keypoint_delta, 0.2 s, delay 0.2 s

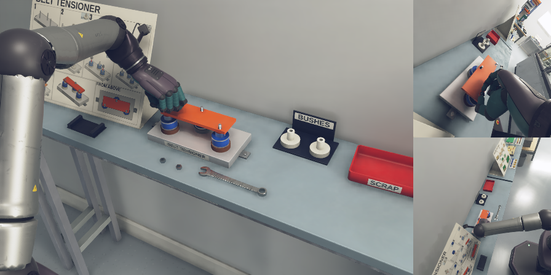R -137 680 926, 0 100 0, 93 0 -38, 4, tips 18 33 107, 18 61 108, 6 43 74, -10 40 66, -21 39 60. Base. Camera 1641, -4 64 77, 100 6 0

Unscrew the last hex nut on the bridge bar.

R500501500503500493497499507t500500499i500496499m500500499r500500500l500500500 B500500500
